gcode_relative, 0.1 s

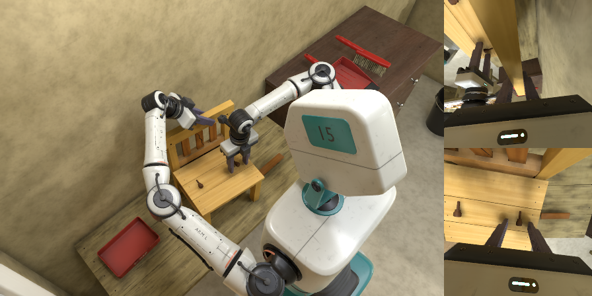R 418 -82 194, 0 0 -100, -20 -98 -1, 55. L 556 -73 354, -14 -65 -74, 98 -20 0, 26. Base. Camera -40 453 1321, 40 -40 -82, -72 -70 -1

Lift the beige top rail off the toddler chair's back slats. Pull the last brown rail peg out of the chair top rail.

T1 G91 G1 X0.0 Y0.0 Z0.0 A0.0 B0.0 C0.0 S60.3
T2 G91 G1 X0.0 Y0.0 Z0.0 A0.0 B0.0 C0.0 S0.5
